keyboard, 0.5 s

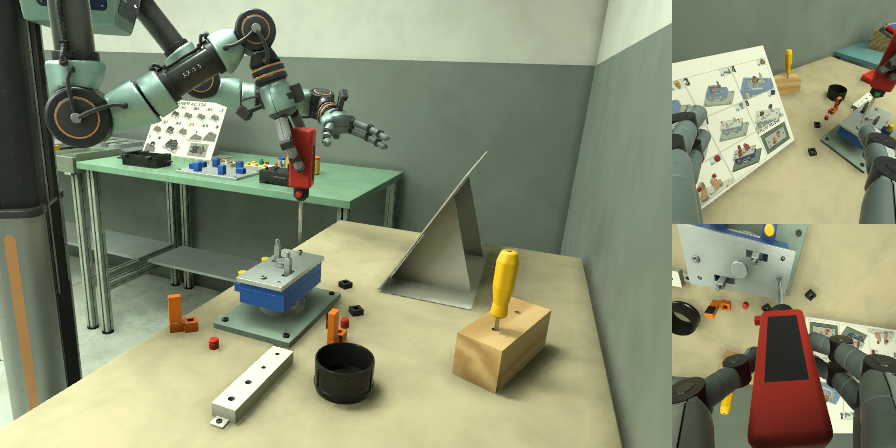R -57 142 889, 37 93 -2, 12 -3 99, 36, tips 0 -26 144, 12 27 146, -12 27 146. L 53 131 1157, 40 31 -86, -91 1 -41, 126, tips 0 75 145, 12 -74 147, -12 -74 147. Base. Camera 418, 1 28 96, 100 -5 0

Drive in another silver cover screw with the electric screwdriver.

R> d1 f4 x15
